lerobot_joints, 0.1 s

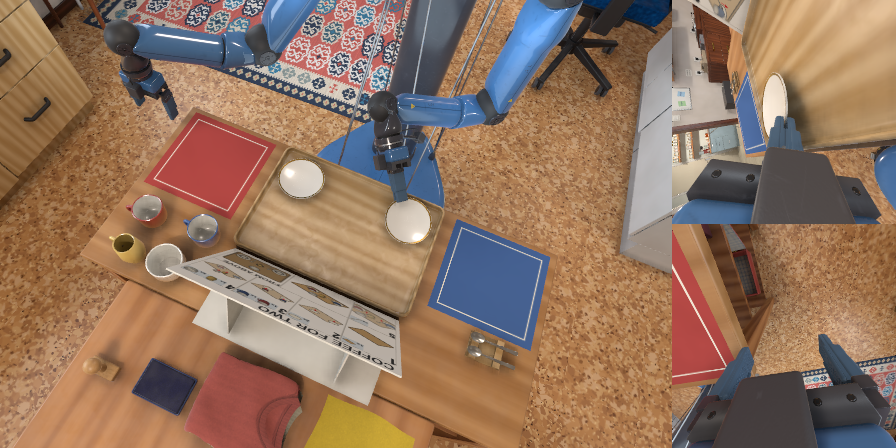R joints 49 28 83 0 -112 -49, 420 -601 28, 0 0 -100, 0 -100 0, 94. L joints -53 -8 116 -58 -104 -12, 399 98 41, 61 55 -57, -42 -38 -82, 3. Torso joints 555. Base. Camera 937 87 926, -41 -11 -91, -40 91 7
{"right_j1.pos": 48.6, "right_j2.pos": 28.5, "right_j3.pos": 83.3, "right_j4.pos": 0.0, "right_j5.pos": -111.8, "right_j6.pos": -48.6, "right_grip.pos": 100, "left_j1.pos": -52.8, "left_j2.pos": -7.7, "left_j3.pos": 115.7, "left_j4.pos": -57.7, "left_j5.pos": -103.9, "left_j6.pos": -12.4, "left_grip.pos": 3, "t1.pos": 555.0, "forward.pos": 0.0, "left.pos": 0.0, "turn_left.pos": 0.0}

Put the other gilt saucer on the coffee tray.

{"right_j1.pos": 48.5, "right_j2.pos": 28.5, "right_j3.pos": 83.3, "right_j4.pos": 0.0, "right_j5.pos": -111.8, "right_j6.pos": -48.5, "right_grip.pos": 100, "left_j1.pos": -52.7, "left_j2.pos": -8.0, "left_j3.pos": 115.1, "left_j4.pos": -57.2, "left_j5.pos": -103.4, "left_j6.pos": -11.5, "left_grip.pos": 0, "t1.pos": 554.9, "forward.pos": 0.0, "left.pos": 0.0, "turn_left.pos": 0.0}
